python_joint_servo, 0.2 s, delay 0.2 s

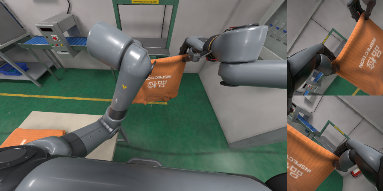R joints 146 93 -144 142 36 -38 91, 545 -138 439, 38 11 -92, 89 24 40, 3, tips 12 39 122, 24 57 124, 6 60 126, -13 51 121. L joints 36 -1 -28 135 -19 -115 10, 492 78 441, 39 14 -91, -91 24 -35, 2, tips 19 -36 123, 24 -56 126, 6 -55 126, -13 -48 121. Torso joints 734. Base. Head 5 52. Camera 131 7 681, 61 5 -79, 9 -100 0
right.servo_j([2.541, 1.618, -2.509, 2.474, 0.628, -0.659, 1.591])
right.gripper.move(0.003)
right.move_thumb(0.012, 0.039, 0.122)
right.move_index(0.024, 0.057, 0.124)
right.move_middle(0.006, 0.060, 0.126)
right.move_ring(-0.013, 0.051, 0.121)
left.servo_j([0.635, -0.025, -0.484, 2.350, -0.324, -2.008, 0.168])
left.gripper.move(0.002)
left.move_thumb(0.019, -0.036, 0.123)
left.move_index(0.024, -0.056, 0.126)
left.move_middle(0.006, -0.055, 0.126)
left.move_ring(-0.013, -0.048, 0.121)
torso.move(0.734)
base.move(0.000, 0.000, 0.000)
head.move(0.088, 0.909)

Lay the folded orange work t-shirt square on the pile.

right.servo_j([2.534, 1.605, -2.505, 2.465, 0.625, -0.654, 1.601])
right.gripper.move(0.000)
right.move_thumb(0.021, 0.064, 0.111)
right.move_index(0.023, 0.041, 0.118)
right.move_middle(0.006, 0.048, 0.120)
right.move_ring(-0.013, 0.050, 0.121)
left.servo_j([0.632, -0.024, -0.477, 2.347, -0.317, -2.001, 0.165])
left.gripper.move(0.000)
left.move_thumb(0.021, -0.065, 0.110)
left.move_index(0.022, -0.035, 0.116)
left.move_middle(0.006, -0.042, 0.119)
base.move(0.002, 0.000, 0.026)
head.move(0.086, 0.908)
